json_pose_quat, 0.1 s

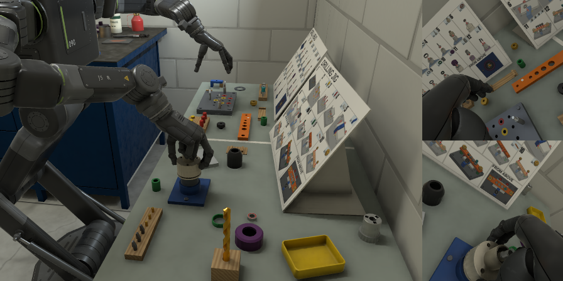R 437 -251 893, 0 1 -100, 100 -5 0, 53, tips 16 11 124, 24 79 125, 7 79 125, -10 43 56, -22 41 51. L 429 271 971, 0 0 -100, -100 0 0, 96, tips 15 12 123, 21 -106 124, 4 -106 125, -13 -107 122, -28 -104 102. Base. Camera 589 -980 1334, -12 88 -46, 99 13 -1
{"right": {"position": [0.437, -0.251, 0.893], "rotation": [0.006, -0.726, -0.687, -0.003], "gripper": 0.053, "thumb": [0.016, 0.011, 0.124], "index": [0.024, 0.079, 0.125], "middle": [0.007, 0.079, 0.125], "ring": [-0.010, 0.043, 0.056], "little": [-0.022, 0.041, 0.051]}, "left": {"position": [0.429, 0.271, 0.971], "rotation": [0.001, 0.707, -0.707, 0.000], "gripper": 0.096, "thumb": [0.015, 0.012, 0.123], "index": [0.021, -0.106, 0.124], "middle": [0.004, -0.106, 0.125], "ring": [-0.013, -0.107, 0.122], "little": [-0.028, -0.104, 0.102]}, "base": [0.000, 0.000, 0.000]}

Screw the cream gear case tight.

{"right": {"position": [0.436, -0.253, 0.892], "rotation": [0.003, -0.875, -0.483, 0.000], "gripper": 0.038, "thumb": [0.016, 0.025, 0.123], "index": [0.023, 0.070, 0.124], "middle": [0.006, 0.069, 0.123], "ring": [-0.010, 0.042, 0.056], "little": [-0.021, 0.041, 0.051]}, "left": {"position": [0.429, 0.271, 0.972], "rotation": [0.000, 0.707, -0.707, 0.000]}}
